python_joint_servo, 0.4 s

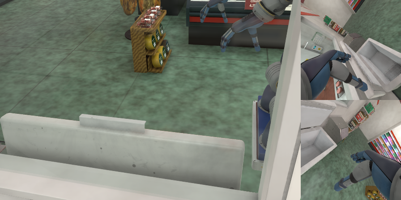R joints -13 -23 -10 102 -6 64 3, 510 -142 1524, 0 0 -100, 100 0 0, 81, tips 13 -10 103, 18 89 104, 3 90 105, -11 90 102. L joints 1 -30 -24 90 4 83 -25, 392 267 1588, 0 0 -100, -100 0 0, 81, tips 13 10 103, 18 -89 104, 3 -89 105, -11 -90 102. Torso joints 730. Camera 402 1235 2025, 24 -80 -55, -97 -25 -6
right.servo_j([-0.221, -0.402, -0.180, 1.778, -0.100, 1.115, 0.046])
right.gripper.move(0.081)
right.move_thumb(0.013, -0.010, 0.103)
right.move_index(0.018, 0.089, 0.104)
right.move_middle(0.003, 0.090, 0.105)
right.move_ring(-0.011, 0.090, 0.102)
left.servo_j([0.024, -0.516, -0.411, 1.573, 0.065, 1.456, -0.435])
left.gripper.move(0.081)
left.move_thumb(0.013, 0.010, 0.103)
left.move_index(0.018, -0.089, 0.104)
left.move_middle(0.003, -0.089, 0.105)
left.move_ring(-0.011, -0.090, 0.102)
torso.move(0.730)

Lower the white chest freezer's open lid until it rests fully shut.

left.servo_j([-0.053, -0.390, -0.608, 1.651, 0.124, 1.264, -0.586])
